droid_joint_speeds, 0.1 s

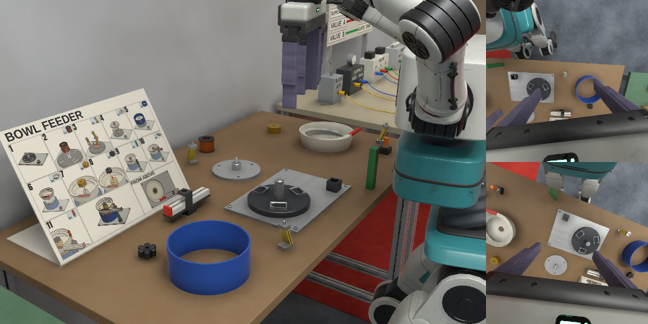R joints 115 10 -77 88 -65 106 -95, 374 8 297, 0 0 -100, 0 100 0, 128. L joints 2 127 34 108 -42 106 -144, 298 326 364, -1 0 -100, 0 100 0, 128. Torso joints 325. Base. Camera 16 1280 640, 36 -85 -39, -92 -39 0

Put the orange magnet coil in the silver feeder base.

[0.00, -0.07, -0.02, -0.09, -0.02, 0.00, -0.02, 0.00, -0.01, -0.02, -0.02, -0.01, -0.02, 0.00, -0.02, 0.00, 0.000, 0.042, -0.001, -0.09]
